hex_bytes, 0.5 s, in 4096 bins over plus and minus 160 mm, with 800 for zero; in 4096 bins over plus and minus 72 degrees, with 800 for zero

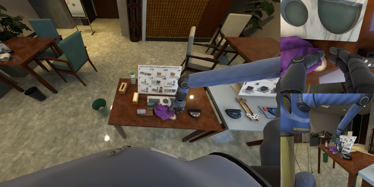R 329 803 396, 13 99 0, 99 -13 -4, 13, tips 0 -19 176, 15 17 178, -15 17 178. Base. Camera 1589, 0 80 60, 100 0 0

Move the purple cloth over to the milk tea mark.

7E8870811800800800E4A80080380E800800800800800800800800800
